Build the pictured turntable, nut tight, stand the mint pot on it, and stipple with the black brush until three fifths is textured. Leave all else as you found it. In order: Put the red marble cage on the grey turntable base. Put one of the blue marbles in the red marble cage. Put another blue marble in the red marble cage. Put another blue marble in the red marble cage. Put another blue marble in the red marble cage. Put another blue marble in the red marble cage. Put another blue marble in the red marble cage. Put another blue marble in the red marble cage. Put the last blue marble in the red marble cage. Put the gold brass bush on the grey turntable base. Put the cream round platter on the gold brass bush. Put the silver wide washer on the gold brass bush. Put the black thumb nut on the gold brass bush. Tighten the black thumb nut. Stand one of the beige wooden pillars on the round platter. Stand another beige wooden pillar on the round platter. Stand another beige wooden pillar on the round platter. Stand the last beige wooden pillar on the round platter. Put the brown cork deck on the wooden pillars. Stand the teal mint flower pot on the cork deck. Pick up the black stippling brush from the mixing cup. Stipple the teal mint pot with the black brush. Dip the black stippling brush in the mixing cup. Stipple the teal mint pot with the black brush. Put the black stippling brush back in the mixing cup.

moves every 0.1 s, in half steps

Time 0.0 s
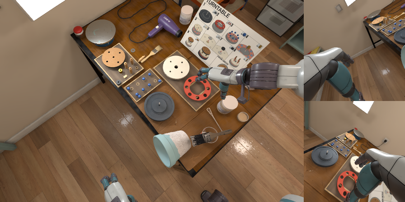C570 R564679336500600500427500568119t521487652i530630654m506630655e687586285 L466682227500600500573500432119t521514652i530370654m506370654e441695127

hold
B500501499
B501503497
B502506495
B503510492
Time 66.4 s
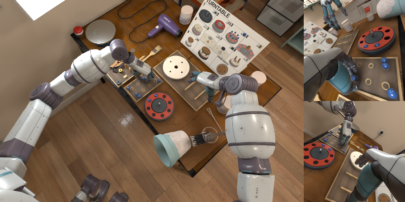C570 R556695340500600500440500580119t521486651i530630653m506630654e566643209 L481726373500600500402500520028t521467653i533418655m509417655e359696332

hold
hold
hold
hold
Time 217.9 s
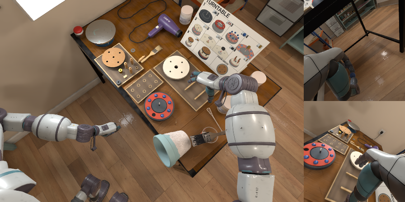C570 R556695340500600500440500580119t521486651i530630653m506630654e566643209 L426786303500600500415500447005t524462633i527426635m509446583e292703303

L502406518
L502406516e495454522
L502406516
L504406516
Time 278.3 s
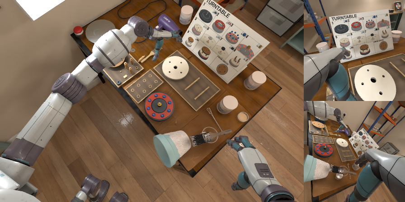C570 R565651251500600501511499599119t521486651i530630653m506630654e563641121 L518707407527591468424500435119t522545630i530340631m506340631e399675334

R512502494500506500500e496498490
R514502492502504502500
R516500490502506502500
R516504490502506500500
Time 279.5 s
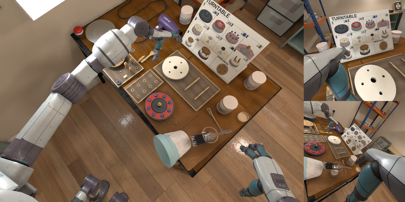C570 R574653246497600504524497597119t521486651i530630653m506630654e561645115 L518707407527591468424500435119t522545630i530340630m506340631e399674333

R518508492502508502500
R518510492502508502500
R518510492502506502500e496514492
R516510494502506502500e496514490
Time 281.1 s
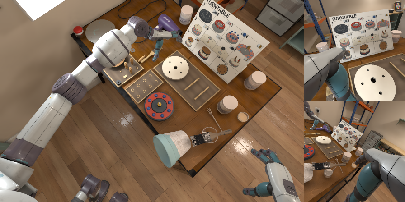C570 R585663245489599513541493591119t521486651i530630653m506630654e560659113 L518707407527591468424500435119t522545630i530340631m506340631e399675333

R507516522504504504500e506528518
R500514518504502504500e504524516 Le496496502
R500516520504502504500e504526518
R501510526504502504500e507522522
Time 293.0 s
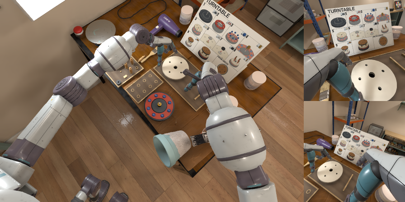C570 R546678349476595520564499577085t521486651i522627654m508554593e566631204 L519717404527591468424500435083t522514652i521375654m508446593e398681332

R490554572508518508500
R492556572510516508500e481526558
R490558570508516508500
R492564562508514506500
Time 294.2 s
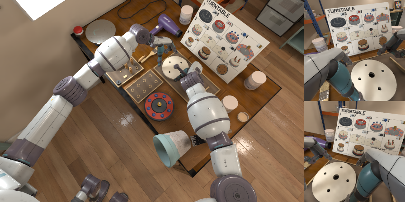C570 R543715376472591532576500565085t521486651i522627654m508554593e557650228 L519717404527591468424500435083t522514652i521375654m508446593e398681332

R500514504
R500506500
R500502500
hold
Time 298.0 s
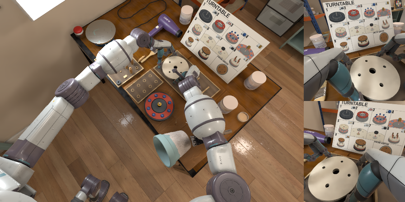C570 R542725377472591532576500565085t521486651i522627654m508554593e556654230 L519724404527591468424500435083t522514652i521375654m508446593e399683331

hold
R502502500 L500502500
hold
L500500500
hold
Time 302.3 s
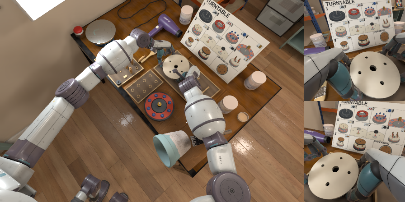C570 R543725377472591532576500565053t520509654i521610656m508554582e556655230 L519725405527591468424500435053t520493654i521392655m509445582e399683331

R494502506t503510500i500493500 Lt503491500i501508500m500500497
Rm500501498 L506500494t503491500i501508500m500499497
R494502506t504512500i501493500m500502498 Lt504490500i501509500
Rt503511500i502493500 Li502508500
Rt503512500i502492500 L506502494
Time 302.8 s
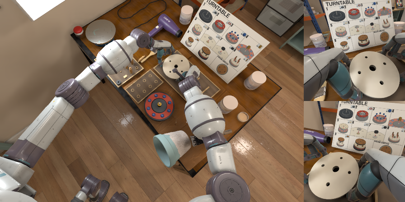C570 R543725377472591532576501565051t518510653i520606655m509556578e556655230 L519725405527591468424500435050t518491654i520394654m509445578e399683331

R494502504
Rt504513499i502492500
hold
L508500494
R494500506t504508500i502496500 L508498494
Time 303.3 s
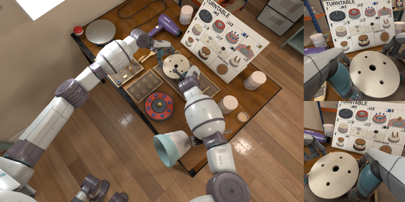C570 R543725377472591532576500564046t518514653i521604655m509556578e556655230 L519725405527591468424500435050t519490654i520394654m509445578e399683331

R492498506t503504500i501499500 L508496494
R492494506t503502500i501501500m500500501 L506494494t506492500
R492492506t504501500i501502500m500499502 L506492494
R492488506t504500501i501502501m500499504 L506490494
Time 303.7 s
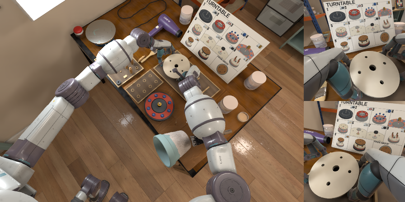C570 R543725377473591532577500564047t517514653i520606654m509556579e556655230 L519724405527591468424500435050t519490654i520394654m509445578e399683331

R492488504t504500501i501497501m500499505 L506490494
R494488504t504500500m500499506 L506490494t504489499i502511500
R496490504t502506500i502494500m500499505 L504490494t500493499i501510500
R496492504t502510500i502493500 L502490496t499496500i501507500
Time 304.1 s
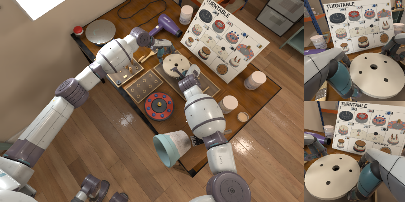C570 R542723378473590533577500564047t520513653i520606655m509554585e556654230 L519723404527591468424500435039t522483653i521401654m509445578e399682331

R496494502t502512500i502492500m500501498 Lt500499500i501503500m500500501
R496496502t503508500i502495500m500500496 L504496496t501498500i501504500m500500503
R496496502t503504500i501497500 Lt501498500i501503500m500501505
R496498502t503501500i501500500m500500498 Lt501499500m500501506
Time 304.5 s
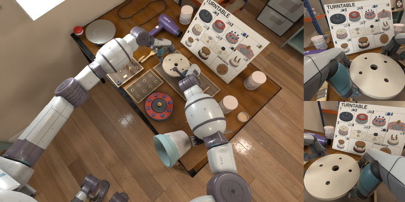C570 R542722378472590533576500565040t519518653i521602655m509554583e556654230 L519722405527591468424500435036t520481653i521403654m509445581e399682331

Rt503500500m500500501 Lt501500500m500501505
Rt502500500i500501500m500500502 Lt502500500i501502500m500500504
Rt502500500i501501500m500500504 Lm500500504
Rt502500500m500500504 L504498496t502500500i500502500
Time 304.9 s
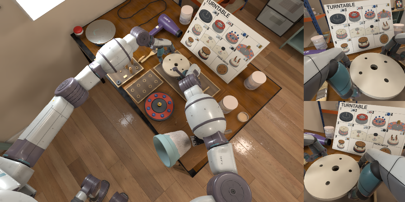C570 R542722378472590533576500565042t519517653i521604654m509554585e556654230 L519722405527591468424500435037t520482653i521403654m508446587e399682331

R496496502t503500500i501501500m500500504 L504494496m500500503
R496490500500500498500 L504488494502502498500
R494484500m500500502 L502484494
R494480498502500498500 L502480492502502498500i500501500m500500501
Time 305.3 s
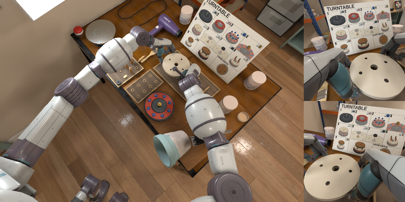C570 R542720377473591533576499565044t519515653i521605654m509554589e556653229 L519720404528591468424501435037t520482653i521403655m508446590e398682331

R494474498502500498500m500500502 L500474492502500498500
R494470496502500496500t503501501e504480496 L502468490502500496500
R494464496502500496500 L500462488504500496500e476496511
R494460492504500496500 L500460486504500496500
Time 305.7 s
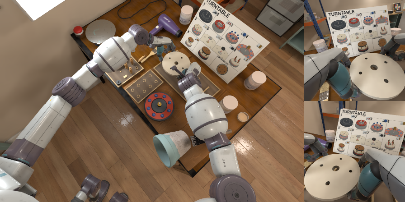C570 R542715376475591534576497565046t518514653i521606654m509554591e557650228 L519715403530591470424503435038t520482653i521403655m508446590e395682333

R490460484504498496500 L495458476504498496500
R485466474502496496500 L489466464502498496500
R481478466500494498500 L483478454502496498500
R479488460500492500500e517488466 L481490448500494498500
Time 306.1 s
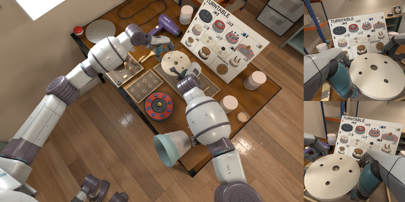C570 R540709372476590536575494566046t519514653i521606654m509554591e560647222 L517708399532591472425506434038t520482653i521402655m508446590e386683334

R479498456500490500500 L479498445500492500500
R479498456500490500500 L477498443500492500500e438518503
R479500456500492500500 L477498441500492500500
R479498456498492500500 L477498443500494500500
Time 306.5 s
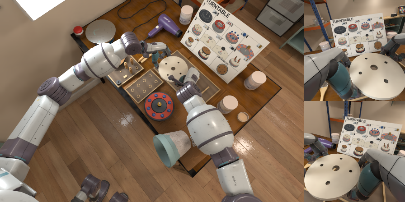C570 R536708363475590535570493571046t519514653i521606654m509554591e564647214 L511708388534591475430507429038t520483653i521402655m508446590e373688335

R481498456498492500500e515492464 L479500443498494500500
R481498456498490500500 L479500443498492500500
R481500456500492502500 L479500443498492500500e458510497
R479498456500492502500 L479498443500494500500
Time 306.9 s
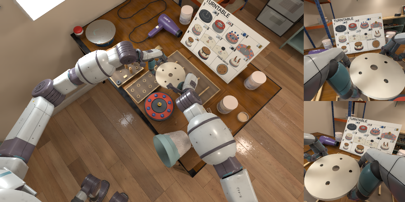C570 R533708354473590533566493575046t519514653i521606654m509554591e567646207 L507708377536590477434507425038t520483653i521402655m508446590e364691335

R479500456500492500500 L477498443500494500500
R479500456498490500500 L477502443500494500500
R479500456498490500500e509494466 L479500445498492500500
R479498456498492500500 L481498442498492502500
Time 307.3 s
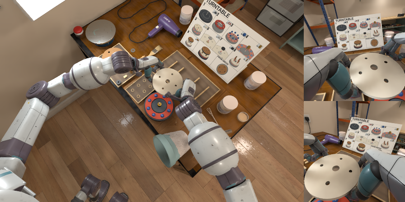C570 R529708345471590531562493579046t519514653i521606654m509554591e569646199 L502708367537590479438507422038t520483653i521402655m508446590e356694333

R479498456500492500500 L479496443500492502500
R477498455500492502500 L479498441500494502500
R477500457500492502500e507496466 L479498443500494500500
R479500458498492500500 L481498442500494500500
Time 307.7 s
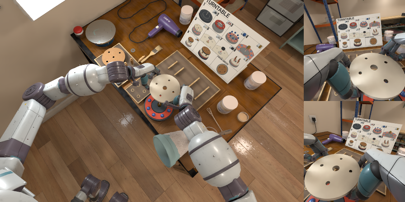C570 R526707337469590530558493581046t519514653i521606654m509554591e571646191 L498707357538591481442507419038t520483653i521402655m508446590e351696332

R479502458498490500500 L479498443500492500500e480504498
R479502456498490500500 L481498442498492502500
R479502456500492500500 L481500444498492502500
R479498460500492500500e503494470 L481500448500494500500
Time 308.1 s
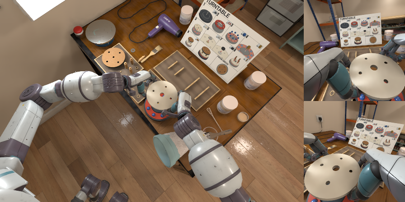C570 R522708327468590528553493585046t519514653i521606654m509554591e572646184 L492707346539590483448506415038t520483653i521402655m508446590e347697331

R481510466 L483508454500496500500
R483518476498494500500 L489516464500496502500
R492528486 L495526478
R496530496 L502530490
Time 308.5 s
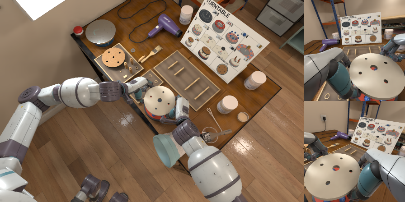C570 R520711321467591526549493587046t519514653i521606654m509554591e573647180 L489710339540590484451507413038t520483653i521402655m508446590e344699329

R496526500 L504528494
R494520502 L502522496
R494512502 L502514496
R494510500 L502510496
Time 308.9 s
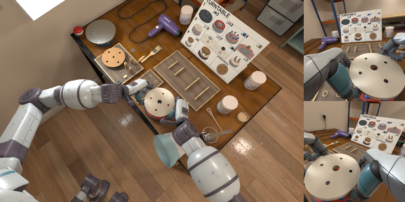C570 R519715321466591526549494587046t519514653i521606654m509554591e573649180 L489715339539591484451506413038t520483653i521402655m508446590e343702328

R496504500
hold
hold
R496500502 L504502496
R496502502 L504504496
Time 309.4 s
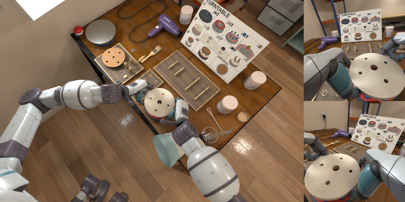C570 R519716321466591526549494587046t519514653i521606654m509554591e573650180 L489715339539591484451506413038t520483653i521402655m508446590e343702328

R496504502 L504506498500500498500
R496506502 L502506498
R496508502 L502510498
R496508502500500498500 L504510498
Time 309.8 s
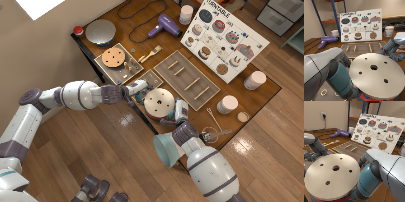C570 R519717321466591526549494587046t519514653i521606654m509554591e573650180 L489717339540590484451507413038t520483653i521402655m508446590e343703327

R496510502 L504512498
R496510502 L502510498500502498500
R496508502 L502510498
R496506502500500498500 L502506498
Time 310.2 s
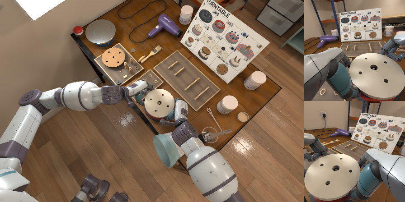C570 R520719321467591526549493587046t519514653i521606654m509554591e573651181 L489719339541590484450507413038t520483653i521402655m508446590e342704326

Re500494506 L502504498500500500500
R498504502 L502506498e500498504
hold
L504506498500500500500
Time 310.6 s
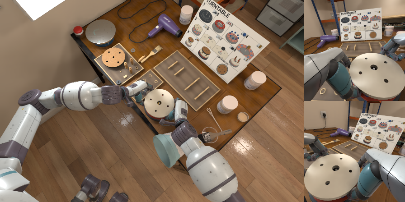C570 R520719321467591526549493587046t519514653i521606654m509554591e573650181 L489719339541590483451507413038t520483653i521402655m508446590e341704327

hold
hold
L504504498
Rt501502500i500499500 Lt501500500
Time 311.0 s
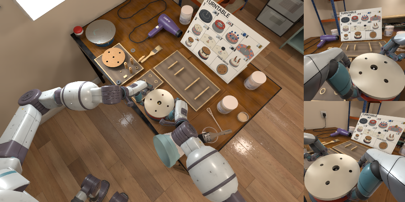C570 R520719321467591525549493587046t519514653i521606654m509554591e573650181 L489719339541590483451506413038t520483653i521402655m508446590e342704327

Rt500501500 L504502498t501500500i500501500
R498502502t500499500i500501500 Lt500501500i500499500
L504500498
Rt501499500i501502500 Lt500501500i500499500
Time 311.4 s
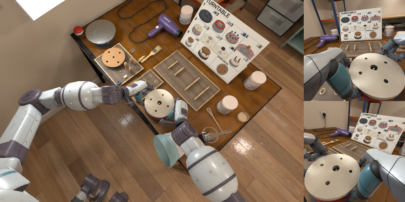C570 R520719321467591525549493587048t518513653i520607654m509554591e573650181 L489719339541590483451506413039t520483653i521401654m508446590e342704327

Rt501499500 Lt501502500i500499500
Rt501498500i500502500 Lt501504500i500497500
Lt502509500i500492500m500500501
Ri500501500 Lt503510500i501491500
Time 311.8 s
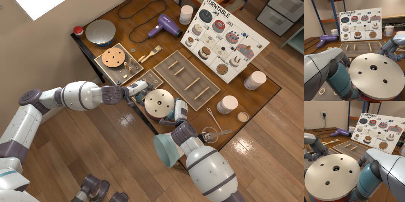C570 R519719322467591526549493587051t518511653i521610654m509554591e573650181 L490719339541590483451506413045t520487653i520397654m508446591e342704327

Rt502499500 Lt503509501i501492500m500500502
Li501495500
hold
Ri501501501 Li501499500
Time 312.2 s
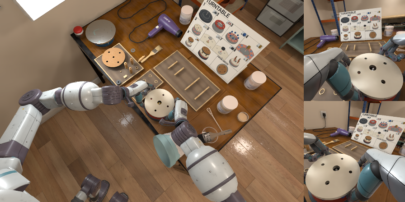C570 R519719322467591526549493587052t519510653i521610654m509554591e573650181 L490719339541590483451506413058t522496653i521389654m508446592e342704327

Rt501500501 Lt500497500i500503500
Rt501499501i501501500 Lt500494500i500506500m500500497
Rt501498501i500501500 Lt500494500m500501496
Lt501494500i501505500
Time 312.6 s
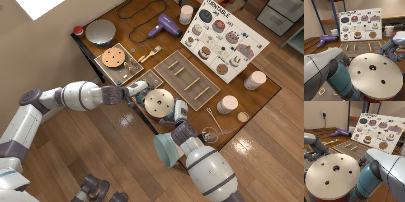C570 R519719322468591526549493587055t519508654i521612654m509554591e573650181 L490719339541590483451507413054t521493653i521392654m508446590e342704327

Rt503501500i501497501m499500502 Li501504500m500500496
Rt502504500i501494501m500500498
Rm500500496 Lt501498500
Rt501504500 Lt501499500i500501500m500500501
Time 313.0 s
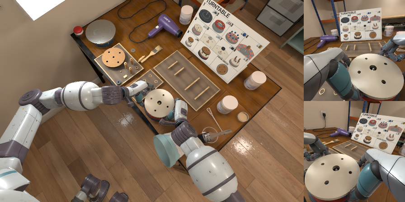C570 R519719322468591526549493587054t520508654i521610655m509554589e573650181 L490719339541590483451507413050t521491653i521394654m508446586e342704327

Rm500500496
Rm500500496 Lm500500502
Lm500500502
Lt501500500
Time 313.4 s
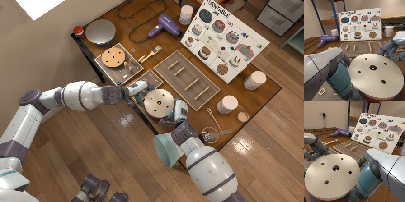C570 R519719321468591526549493587053t520509654i521610655m509554584e573650181 L490719339541590483450507413050t521491653i521394654m508446588e342704327

hold
Li500500501m500500501
hold
Lm500500501
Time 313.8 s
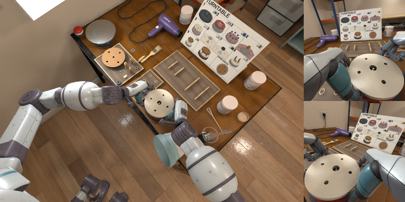C570 R519719321467591526549493587052t520509654i521609655m509554584e573650181 L490719339541590483450507413051t521492653i521394655m508446590e342704327

hold
Lm500500501
hold
hold
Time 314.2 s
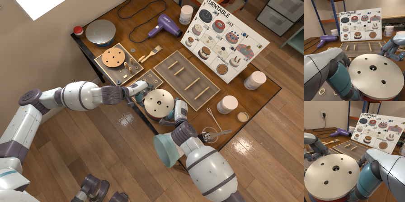C570 R519719321467591526549493587052t520509654i521609655m509554584e573650181 L490719339541590483451507413051t521492653i521393655m508446591e342704327

hold
hold
hold
hold
